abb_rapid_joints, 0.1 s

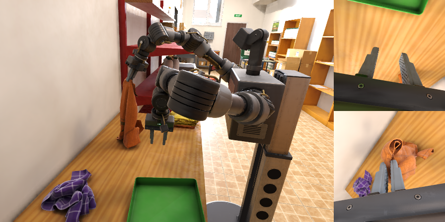R joints 129 -8 -114 57 -72 24 12, 666 7 1179, 46 5 -89, -50 -82 -30, 7. L joints 121 55 -108 131 -72 15 88, 427 292 996, 9 -19 -98, 98 19 5, 40. Torso joints 684. Base. Camera 252 1005 1414, 18 -92 -36, -98 -21 4
T_ROB_R: MoveAbsJ [128.5,-8.3,-113.7,56.8,-71.7,24.2,12.3], vmax, fine, tool0;
T_ROB_R: g_MoveTo 7.0;
T_ROB_L: MoveAbsJ [120.9,55.0,-108.5,131.0,-71.6,15.3,88.4], vmax, fine, tool0;
T_ROB_L: g_MoveTo 39.6;
Set_torso [684.4];
Set_base [0.0,0.0,0.0];

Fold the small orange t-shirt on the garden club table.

T_ROB_R: MoveAbsJ [128.5,-7.9,-113.5,57.3,-71.6,24.0,12.4], vmax, fine, tool0;
T_ROB_R: g_MoveTo 7.3;
T_ROB_L: MoveAbsJ [120.9,54.6,-108.4,130.9,-71.6,15.4,88.7], vmax, fine, tool0;
Set_base [0.0,0.0,3.9];
